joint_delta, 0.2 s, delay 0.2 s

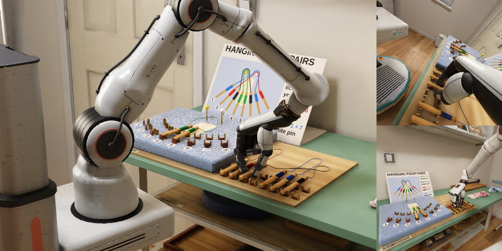R joints 15 32 98 3 93 -153, 516 -22 37, -17 -1 -99, -16 99 1, 3, tips 21 51 176, 22 85 177, 10 64 89, -14 60 80, -31 59 72. Torso joints 453. Camera -602 -1124 713, 60 73 -33, 78 -63 0

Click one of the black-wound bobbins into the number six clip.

R500484495487524501501t500498501i500499500m500499505r500499501l500499503
